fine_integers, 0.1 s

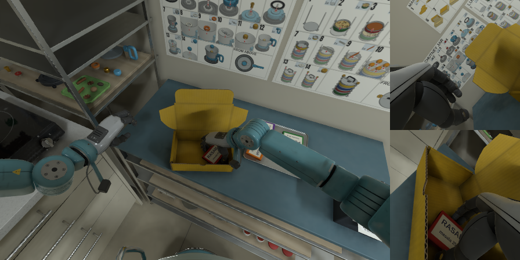R 475 -71 18, 0 -1 -100, 63 78 0, 65, tips 15 6 124, 21 87 125, 4 86 125. L 462 198 182, 64 -18 -75, -65 40 -65, 24, tips 15 -27 124, 21 -67 126, 4 -66 125. Base. Head 0 52. Camera 117 0 620, 62 0 -79, 0 -100 0
47469,-7092,1764,10394,29594,-76,6519,1496,630,12430,2109,8651,12517,385,8648,12505,46199,19790,18223,-13249,21884,-7066,2406,1520,-2736,12437,2125,-6675,12589,397,-6610,12493,0,0,0,5,9081

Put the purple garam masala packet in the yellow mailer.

47470,-7090,1763,10394,29595,-77,6821,1498,471,12428,2109,8824,12514,389,8832,12505,46201,19790,18224,-13249,21883,-7066,2386,1512,-2748,12436,2126,-6657,12585,391,-6676,12507,-7,11,-1,23,9078
